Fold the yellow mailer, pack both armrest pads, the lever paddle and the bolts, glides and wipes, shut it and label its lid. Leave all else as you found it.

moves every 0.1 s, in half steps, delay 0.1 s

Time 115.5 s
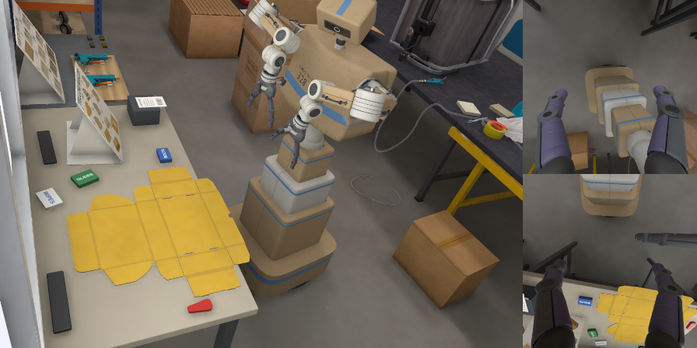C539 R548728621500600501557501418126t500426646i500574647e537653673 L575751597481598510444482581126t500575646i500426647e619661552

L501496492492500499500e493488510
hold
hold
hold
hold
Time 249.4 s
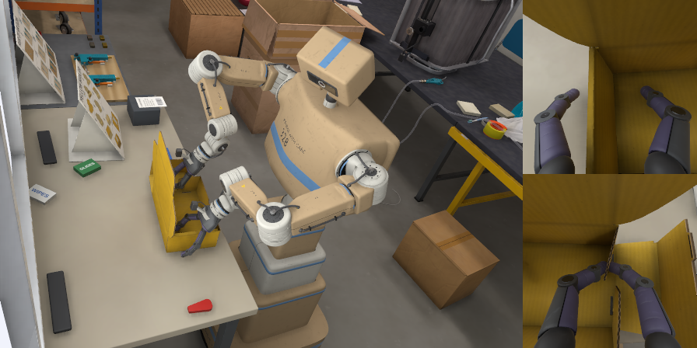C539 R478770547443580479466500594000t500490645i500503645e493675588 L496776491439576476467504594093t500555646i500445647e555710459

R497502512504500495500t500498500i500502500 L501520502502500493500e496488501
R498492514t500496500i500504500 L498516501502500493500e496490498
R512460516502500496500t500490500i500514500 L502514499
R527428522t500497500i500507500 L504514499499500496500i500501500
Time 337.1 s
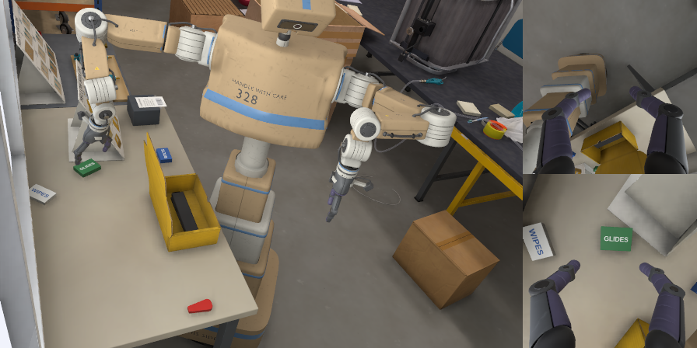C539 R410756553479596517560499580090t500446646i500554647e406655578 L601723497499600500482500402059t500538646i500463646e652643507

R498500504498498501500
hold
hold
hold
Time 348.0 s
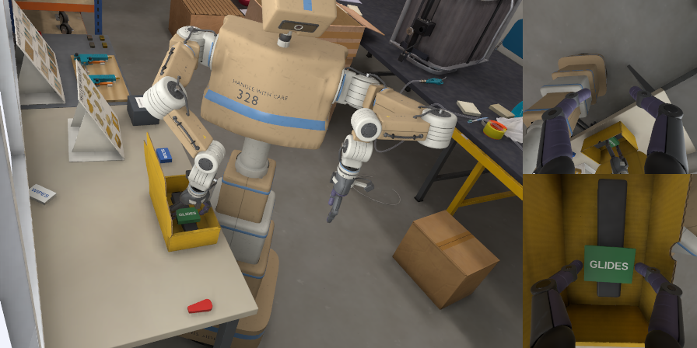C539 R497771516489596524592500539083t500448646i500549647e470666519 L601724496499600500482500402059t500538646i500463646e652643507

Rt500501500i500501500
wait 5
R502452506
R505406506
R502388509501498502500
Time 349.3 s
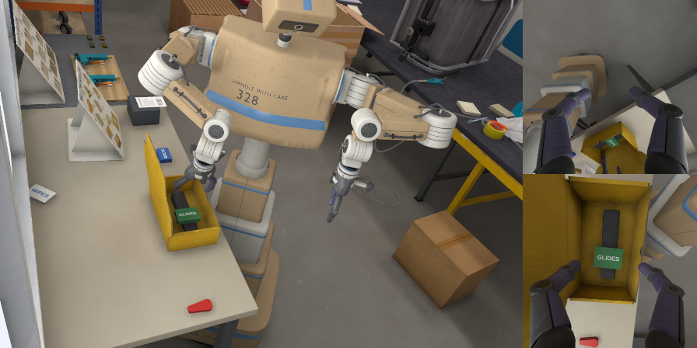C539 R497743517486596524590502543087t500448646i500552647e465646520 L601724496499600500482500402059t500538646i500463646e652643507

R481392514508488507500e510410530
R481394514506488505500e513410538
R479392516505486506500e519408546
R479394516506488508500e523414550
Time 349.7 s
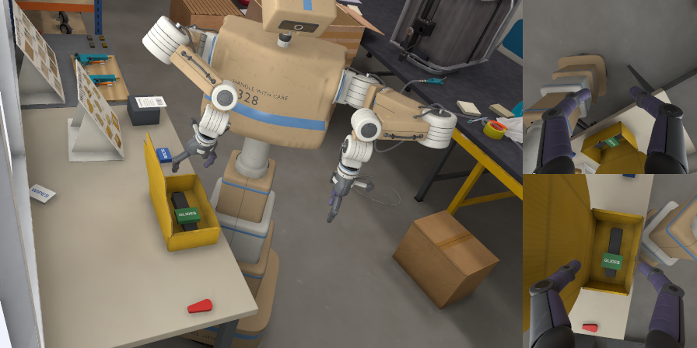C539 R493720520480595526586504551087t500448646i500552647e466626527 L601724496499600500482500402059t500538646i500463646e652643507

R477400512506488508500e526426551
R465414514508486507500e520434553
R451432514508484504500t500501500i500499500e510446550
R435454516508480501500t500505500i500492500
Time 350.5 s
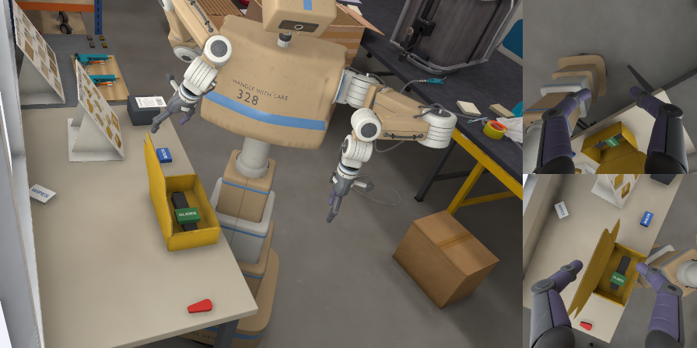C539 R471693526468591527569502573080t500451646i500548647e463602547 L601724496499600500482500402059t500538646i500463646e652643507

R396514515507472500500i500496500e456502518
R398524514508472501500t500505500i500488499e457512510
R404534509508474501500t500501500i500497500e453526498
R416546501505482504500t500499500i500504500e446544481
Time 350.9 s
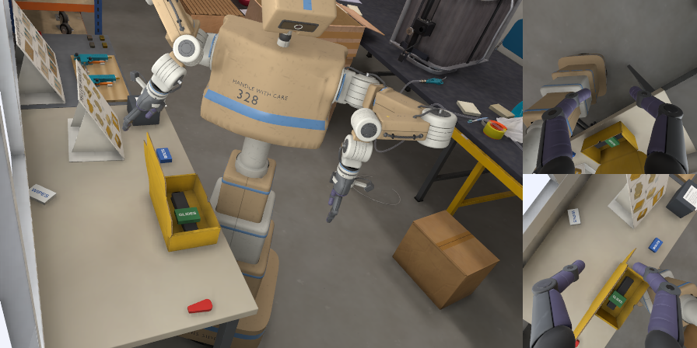C539 R451696528465590527554497584073t500454646i500543647e452603552 L601724496499600500482500402059t500538646i500463646e652643507

R422558493500490507500e444558469
R429568488500494510500e451568464
R435576486498494511500e458576461
R441580484498494511500e467578462
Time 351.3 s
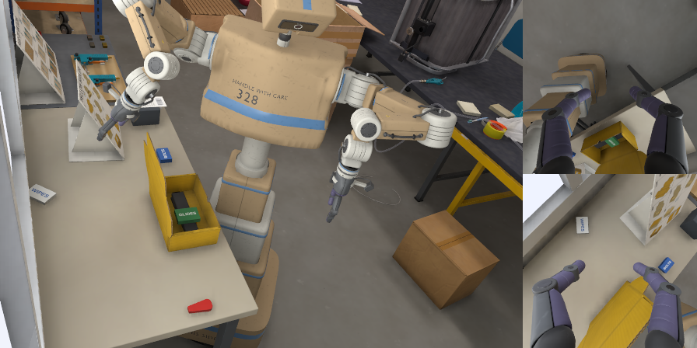C539 R432707528460588526545494589073t500454646i500544647e440615547 L601724496499600500482500402059t500538646i500463646e652643507

R442582483499494508500e475576466
R441584482499494508500e478580471
R438586481497494510500e481582474
R440586483497494510500e486580478
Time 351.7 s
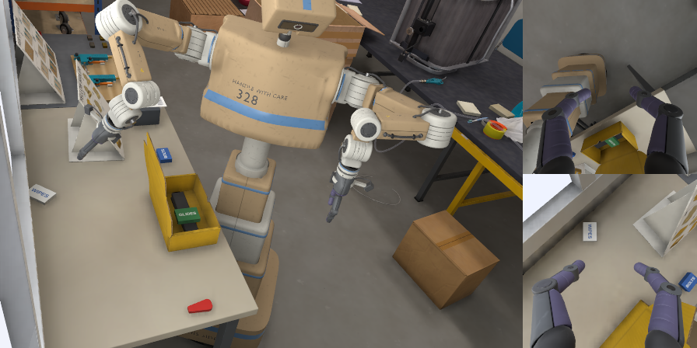C539 R417727523453585525541495591074t500454646i500545647e433631540 L601724496499600500482500402059t500538646i500463646e652643507

R440584483497494510500e495584476
R440584483497494510500e497584482
R438584481497494510500e494590489
R445576484499494508500e498588494 Le498502497
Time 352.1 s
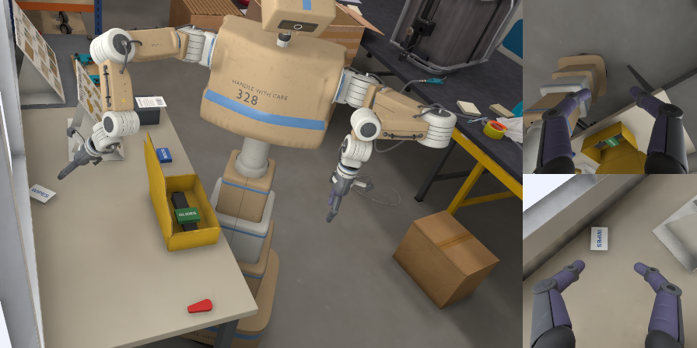C539 R405744520448582524538497592074t500454646i500545647e431649536 L601724496499600500482500402059t500538646i500463646e652643507

R453568488498494507500e503580498
R470546493496496505500e504556499
R483524498e501536502
R492510499e501522502
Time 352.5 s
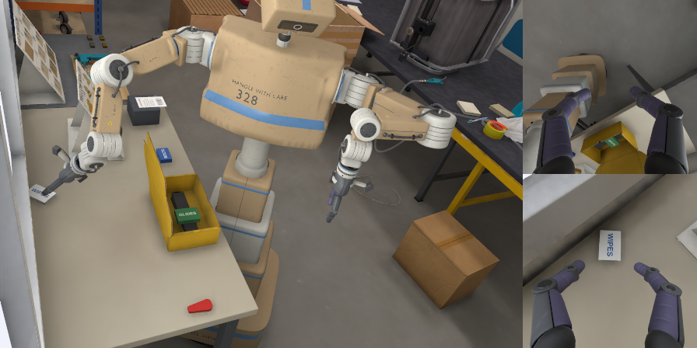C539 R393761516443579523535499594074t500454646i500545647e431665535 L601724496499600500482500402059t500538646i500463646e652644507

R496504501e502516499
hold
hold
hold
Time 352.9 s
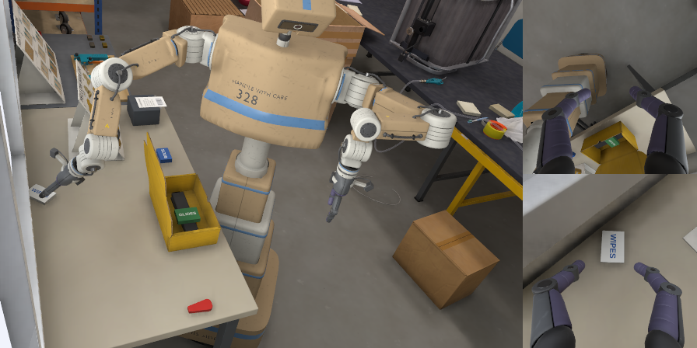C539 R391763516442579522535500594074t500454646i500545647e430668536 L601724496499600500482500402059t500538646i500463646e652643507

hold
hold
R504496502
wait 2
R501496502
hold
R498500504
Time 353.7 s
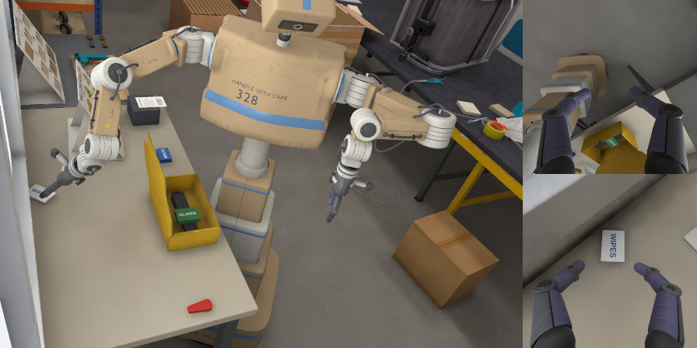C539 R392763516442579521535500594074t500454646i500545647e430668536 L601724496499600500482500402059t500538646i500463646e652643507

R479522516e496528508
R460546527e488550521
R454554529498500501500e491556524
R456550525e498554521
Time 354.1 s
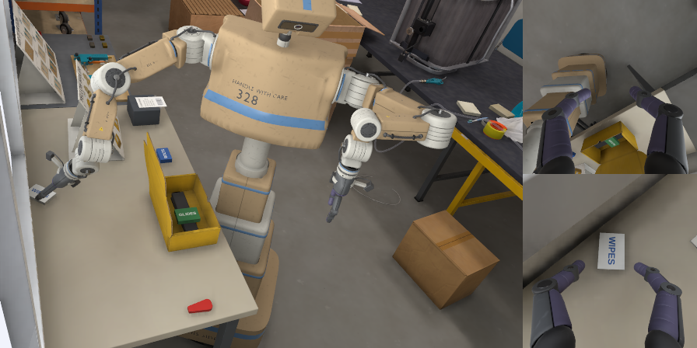C539 R386770519442579522535500594074t500454646i500545647e429673539 L601724496499600500482500402059t500538646i500463646e652643507

R463544518e506552515
R471538514e513550508
R486520508
hold
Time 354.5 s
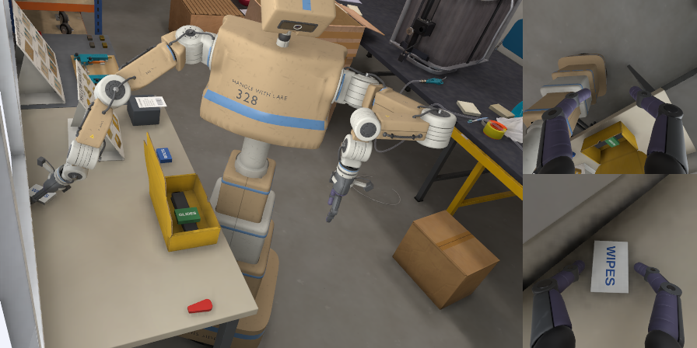C539 R378779523442578522535500594074t500454646i500545646e430684542 L601723496499600500482500402059t500538646i500463646e652644507

hold
hold
Rt500512500i500488500
Rt500512499i500482499
Rt500525496i500463493
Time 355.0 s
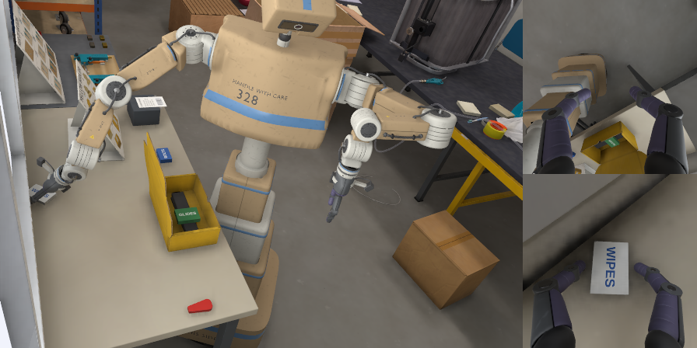C539 R378779523442578522535500594069t500458646i500543646e430685542 L601724496499600500482500402059t500538646i500463646e652643507

R501502502t500533490i500451482
Ri500460485
Rt500524494i500469490
hold
Rt500530491i500460484
R502500503t500532489i500458482
R507490502i500457482
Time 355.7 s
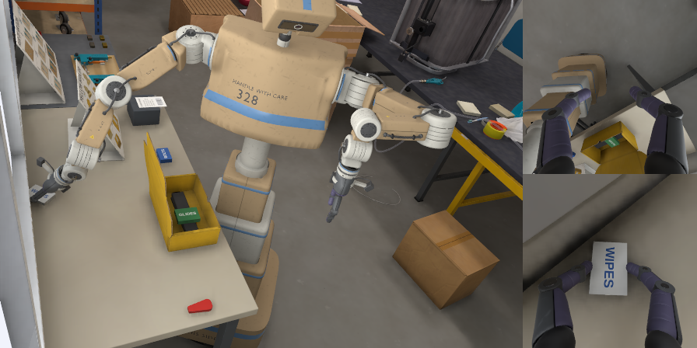C539 R378779523441578522535500594047t500467645i500531645e430685542 L601724496499600500482500402059t500538646i500463646e652643507

R513476500
R528456494
R546440488
R555432486
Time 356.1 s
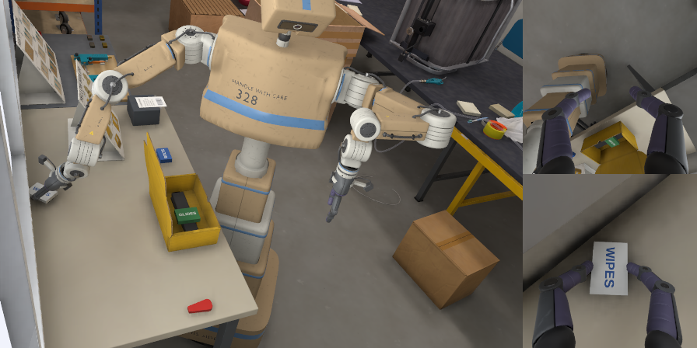C539 R381775522442578521535501594047t500468645i500532646e427680543 L601724496499600500482500402059t500538646i500463646e652643507

R550438490
R531460494
R512482499
hold
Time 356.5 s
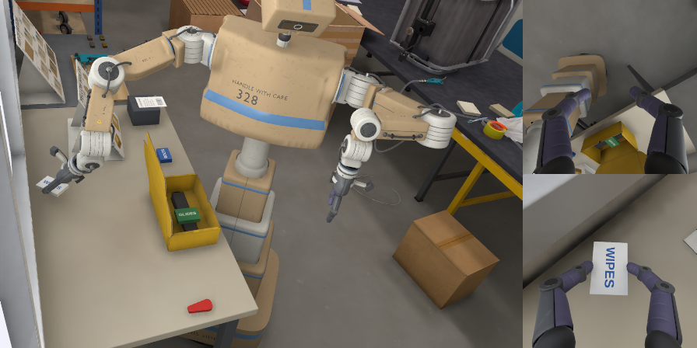C539 R390764519442579520534501594047t500468645i500532646e425672542 L601724496499600500482500402059t500538646i500463646e652643507

hold
R532462509499502498500e496468498
R562426516496506495500e492434496
R570412520496508495500e502412489
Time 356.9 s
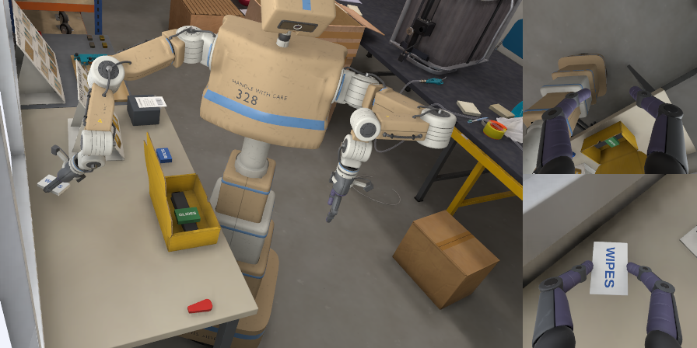C539 R393760519442579521535501594047t500468645i500532646e425669542 L601724496499600500482500402059t500538646i500463646e652643507

R567414520498508494500e516404485
R566412521498510494500i500456480e518400491
R566414521498510494500e524410495
R567410520498510494500e527410500
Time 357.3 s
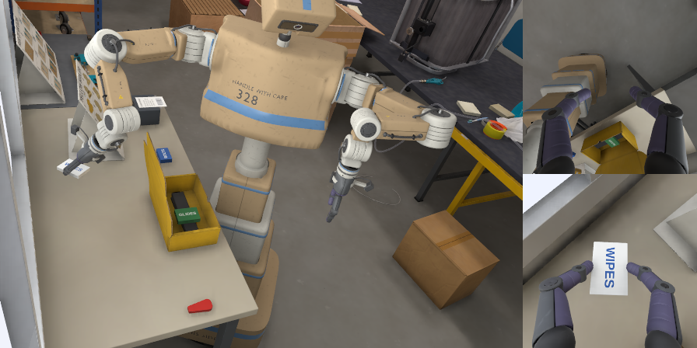C539 R406744522446582520539503592047t500468645i500532646e426649541 L601724496499600500482500402059t500538646i500463646e652644507

R567410520498510494500e534406505
R568412521500510493500e542404509
R571414524500508493500e545408516
R570414523497508492500e547414522
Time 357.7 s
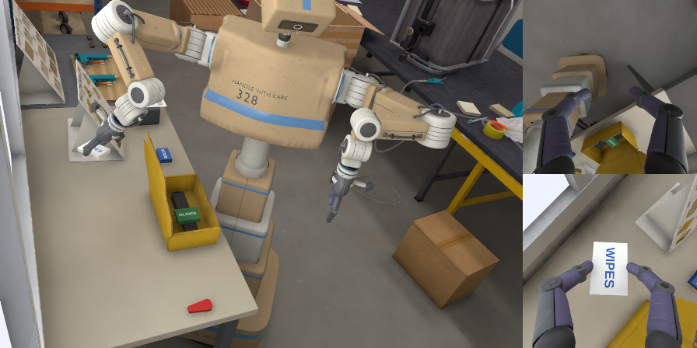C539 R420726526451585520545504589047t500468645i500532646e432629543 L601724496499600500482500402059t500538646i500463646e652643507

R571414522497510492500e542424529
R572416519497510492500e544430532
R570422520498508494500e546436535
R572432519500508493500e543448530
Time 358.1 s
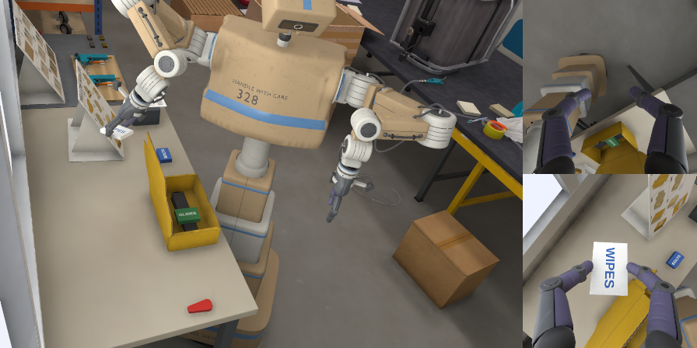C539 R436708530456588520550505586047t500468645i500532646e441611550 L601724496499600500482500402059t500538646i500463646e652643507

R572446516500510493500
R574464512506518501500
R578482511513524508500e586490461
R583502508517528512500e603502448
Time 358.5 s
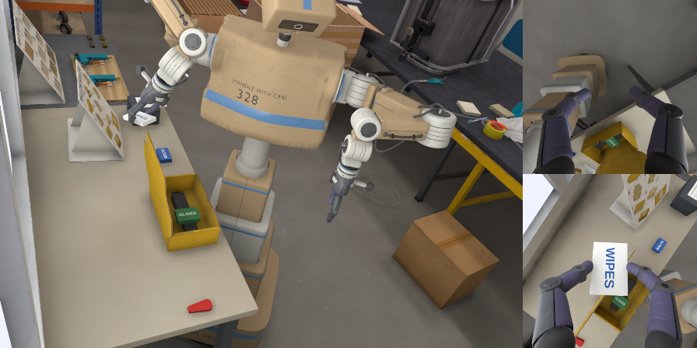C539 R451694533461589521556505583047t500468645i500532646e451602553 L601724497499600500482500402059t500538646i500463646e652643507

R579518506518530514500e593526438
R574534505518530514500
R565546504515530514500
R556560505510524507500
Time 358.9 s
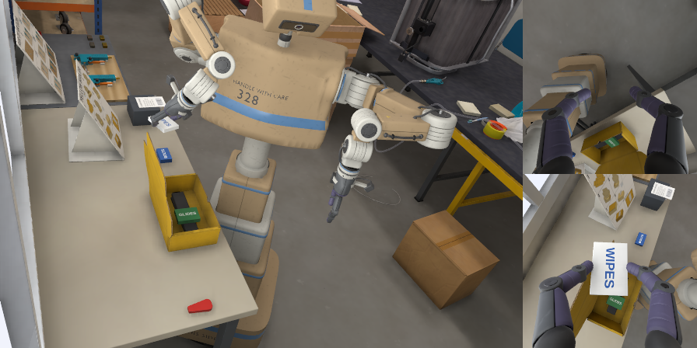C539 R469696534458581540572502570047t500468645i500532646e471607540 L602724496499600500482500402059t500538646i500463646e652643506

R546572505503518500500
R536586505500516497500
R529594506498514497500
R525600504498512497500
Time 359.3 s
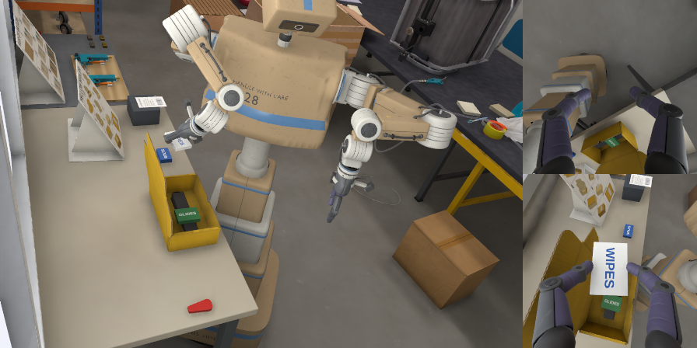C539 R481710534462576553582502557047t500468645i500532646e477622528 L601724496499600500482500402059t500538646i500463646e651643507

R521602502498512497500
R520602503498514497500
R520598503495514496500
R517590502495512496500e499584486
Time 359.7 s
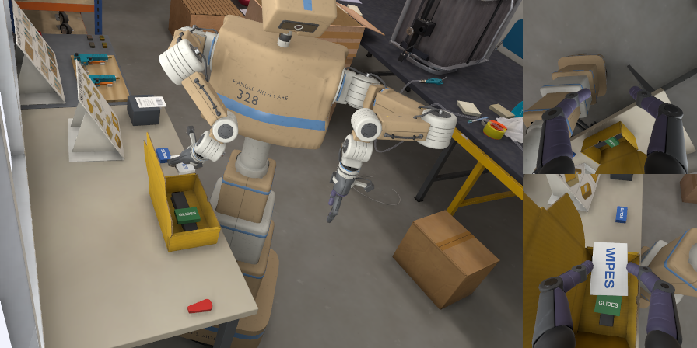C539 R488736534469577557588501547047t500468645i500532646e478641520 L601724496499600500482500402059t500538646i500463646e652643507

R516580501498510497500e506580491
R510552500498506497500
R506526501
R502512503497502500500
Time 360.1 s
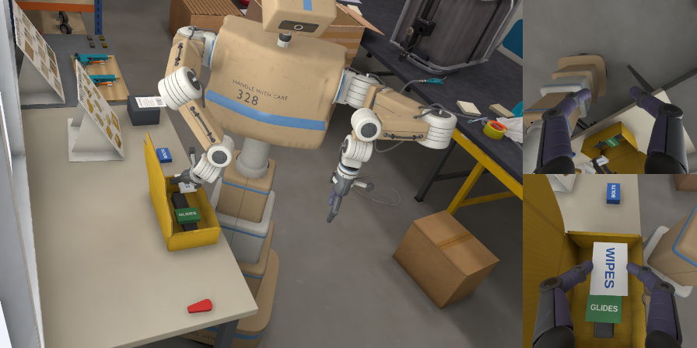C539 R491753534475578558592500540047t500468645i500532646e479657518 L601724496499600500482500402059t500538646i500463646e652643507

R500504503
hold
hold
hold
hold
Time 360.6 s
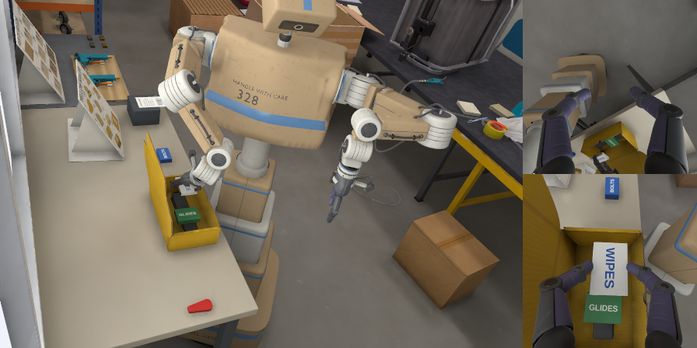C539 R492755534475578557592500539047t500468645i500532646e479658518 L601724496499600500482500402059t500538646i500463646e652643507

hold
R497498502
R495498504
hold
R498498504
hold
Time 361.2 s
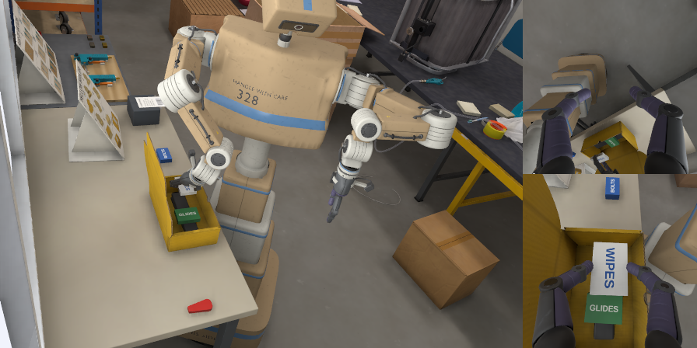C539 R491755534475578557592500539047t500468645i500532646e479658518 L601724496499600500482500402059t500538646i500463646e652643507

hold
R496526501
R492552499e508556504
R492558499
R492554499
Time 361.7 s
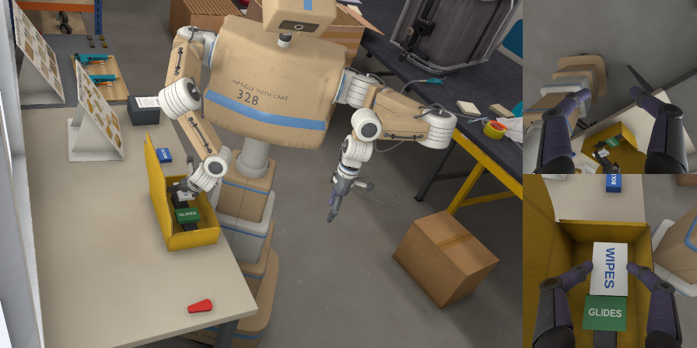C539 R490763534476578558592500539047t500468645i500532646e480664518 L601724496499600500482500402059t500538646i500463646e652643507

R494548499497502500500
R497536500497502500500e509540508
R498518501e506530505
R500504503t500523493i500465488e504510502
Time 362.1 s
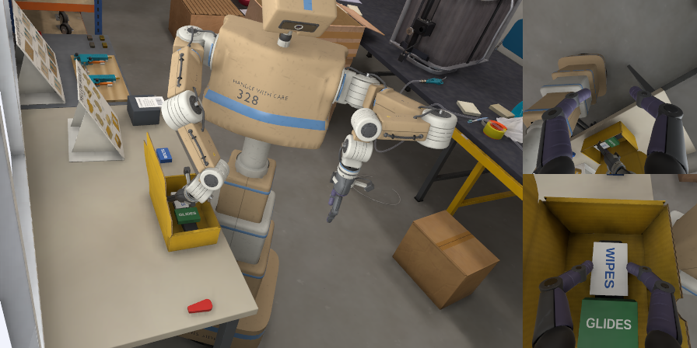C539 R490772533476578558593500538047t500468645i500532645e482674520 L601724496499600500482500402059t500538646i500463646e652643507

Rt500508499i500487498
Rt500499500i500501500
Rt500497500i500503500
Rt500496500i500504500
